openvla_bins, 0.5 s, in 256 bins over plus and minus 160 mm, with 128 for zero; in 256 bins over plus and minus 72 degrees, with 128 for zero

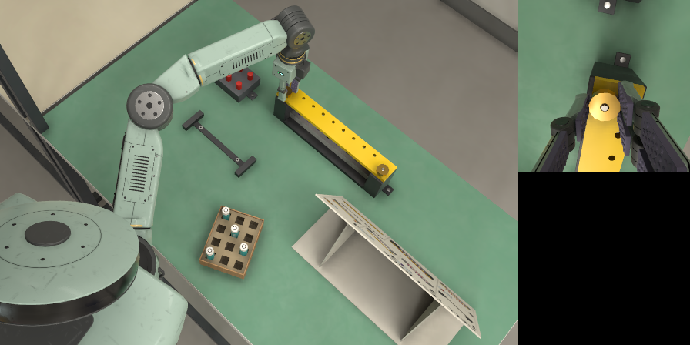R 72 -213 1482, -3 43 90, 54 -75 38, 28. Base. Camera 1367, 3 -43 -90

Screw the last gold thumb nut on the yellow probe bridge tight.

128 128 128 125 173 223 0 128 128 128
